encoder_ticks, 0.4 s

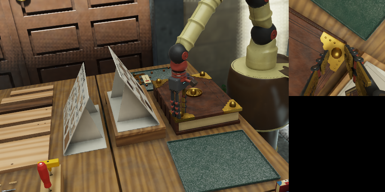R joints -14 23 29 82 0 47 82, 636 149 972, 0 0 -100, 93 37 0, 42. Torso joints 259. Base. Camera 1263 1250 1720, -34 -82 -46, -91 42 -7
1892,2305,2373,2978,2050,2580,2980,42,259,0,0,2048

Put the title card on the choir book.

1892,2295,2367,2980,2050,2593,2979,42,259,0,0,2048
